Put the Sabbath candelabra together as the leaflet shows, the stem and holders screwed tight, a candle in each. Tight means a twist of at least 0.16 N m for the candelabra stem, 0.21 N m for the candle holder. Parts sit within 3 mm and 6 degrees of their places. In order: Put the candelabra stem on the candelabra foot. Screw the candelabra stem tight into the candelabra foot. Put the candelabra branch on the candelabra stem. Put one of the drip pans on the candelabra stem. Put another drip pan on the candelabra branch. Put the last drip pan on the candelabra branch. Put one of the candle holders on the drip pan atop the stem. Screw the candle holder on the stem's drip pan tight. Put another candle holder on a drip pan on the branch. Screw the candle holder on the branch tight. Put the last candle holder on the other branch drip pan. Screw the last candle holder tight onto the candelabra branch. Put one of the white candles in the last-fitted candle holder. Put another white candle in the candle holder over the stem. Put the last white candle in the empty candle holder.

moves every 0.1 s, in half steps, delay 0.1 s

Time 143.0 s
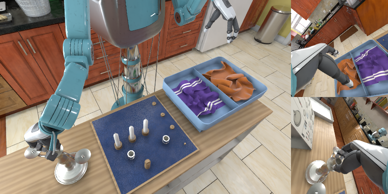C550 R424626304500600499401500515024t514527624i525565625m506567626e441583374 L578586413500600500431500572096t515512623i521394624m504394625e554591478

R500502502502382500500t500493500i499507500m500507500
R500502500500380500500m500505500e394524571
R498502500500380498500t501497500
R498500500502380498500
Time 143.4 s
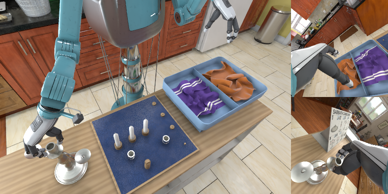C550 R424626305499600500431499428037t514520624i524572626m506573626e423593390 L578586413500600500431500572096t515512623i521394624m504394625e554592478

R498498500502382498500
R498500498500382498500
R496500498500384498500
R494498498500388498500
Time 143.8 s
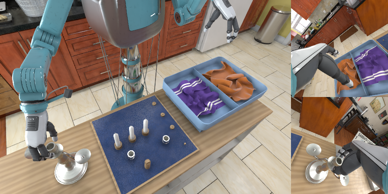C550 R424626305499600501509501400038t515520624i524573626m506573626e401587397 L578585413500600500431500572096t515512623i521394624m504394625e554592478

R496496496500392496500t500506500i500494500m501494500
R498498494500392496500m501489500e490448440
R498496494500394498500i500494500m500494500
R500496496500400498500t500505500i500494500m500499500
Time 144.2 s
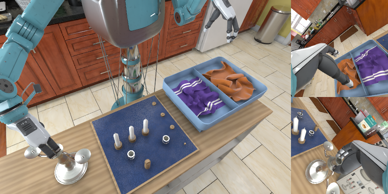C550 R423626305499600500578501437027t515525624i524568626m507567626e391574389 L578585413500600500431500572096t515512623i521394624m504394625e554592478

R498498498502408498500t500504500
R498498498500456498500t500499500i500499500m500498500
R498496498500526500500t501515495i498492497m499490496
R498498500500576502500t503530488i497484494m499483493
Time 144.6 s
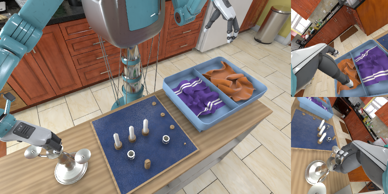C550 R424626304500600500597500477024t515526625i524565626m507566626e399567375 L578586413500600500431500572096t515512623i521394624m504394625e554592478

R498498502500596500500t504538482i497480492m499481490e465546582
R500498500498604500500t505537482i497479492e487556579
R500498500498610500500t505537483i496479492m499480491
R500498500498610500500t505535484i496480493e525554551
